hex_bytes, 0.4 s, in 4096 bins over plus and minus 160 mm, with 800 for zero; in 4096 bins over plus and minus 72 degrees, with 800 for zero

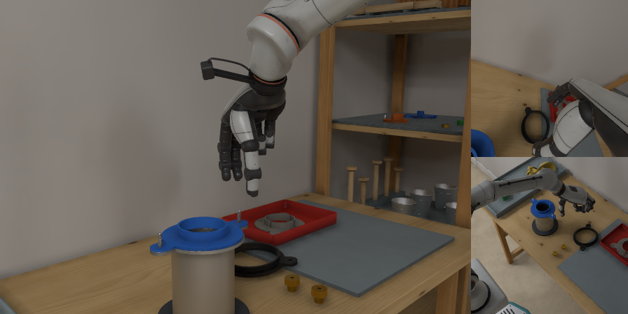R 11 204 878, 1 100 0, -29 0 96, 104, tips 22 4 177, 34 130 178, 9 129 178, -14 57 94, -30 55 85. Base. Camera 404, 0 18 98, 100 0 0

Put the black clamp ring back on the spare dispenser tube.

68B9BEB6A7FE8066621D67FE7B180180384D801800853801800800800800800800800800800
